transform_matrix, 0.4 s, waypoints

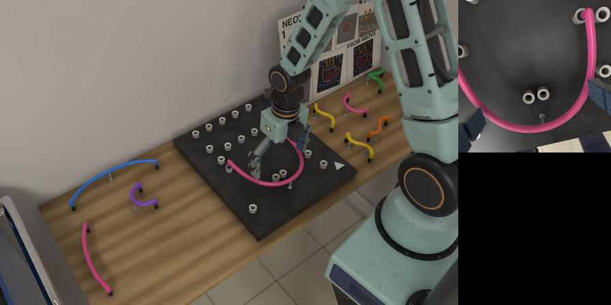R 388 -42 842, 0 0 -100, -13 -99 0, 138. Base. Camera -51 547 1695, 48 -46 -75, -69 -72 0
matrix: 0.991 -0.132 -0.001 0.388 -0.132 -0.991 0.003 -0.042 -0.002 -0.003 -1.000 0.842; gripper: 0.138
base: 0.000 0.000 0.000

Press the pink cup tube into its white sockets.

matrix: 0.991 -0.131 -0.001 0.388 -0.131 -0.991 0.003 -0.042 -0.001 -0.003 -1.000 0.832
